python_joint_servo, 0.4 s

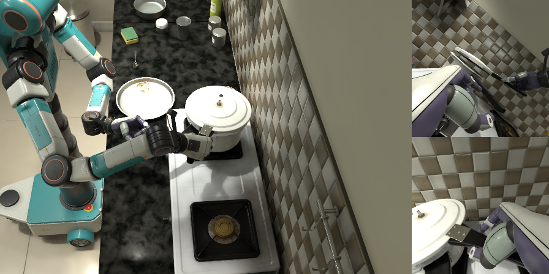R joints 45 62 -20 87 80 -64 41, 601 -389 334, 20 63 -76, 95 -32 -2, 11, tips 16 21 122, 16 62 122, 7 33 70, -8 29 64, -15 32 55. L joints 37 -8 -87 95 -59 -75 157, 404 -302 261, 57 -82 -3, -80 -55 -25, 28, tips 15 -15 122, 15 -80 123, 6 -36 87, -9 -31 78, -18 -32 70. Torso joints 479. Camera 469 -1249 1451, 10 61 -78, 99 -10 5
right.servo_j([0.780, 1.087, -0.343, 1.527, 1.403, -1.116, 0.708])
right.gripper.move(0.011)
right.move_thumb(0.016, 0.021, 0.122)
right.move_index(0.016, 0.062, 0.122)
right.move_middle(0.007, 0.033, 0.070)
right.move_ring(-0.008, 0.029, 0.064)
right.move_little(-0.015, 0.032, 0.055)
left.servo_j([0.645, -0.145, -1.523, 1.649, -1.021, -1.308, 2.740])
left.gripper.move(0.028)
left.move_thumb(0.015, -0.015, 0.122)
left.move_index(0.015, -0.080, 0.123)
left.move_middle(0.006, -0.036, 0.087)
left.move_ring(-0.009, -0.031, 0.078)
left.move_little(-0.018, -0.032, 0.070)
torso.move(0.479)

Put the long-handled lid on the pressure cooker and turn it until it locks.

right.servo_j([0.782, 1.063, -0.350, 1.538, 1.385, -1.098, 0.737])
right.gripper.move(0.000)
right.move_thumb(0.020, 0.059, 0.105)
right.move_index(0.022, 0.030, 0.109)
right.move_little(-0.016, 0.031, 0.056)
left.servo_j([0.634, -0.166, -1.546, 1.586, -1.077, -1.300, 2.800])
left.move_middle(0.006, -0.037, 0.087)
left.move_little(-0.018, -0.032, 0.071)
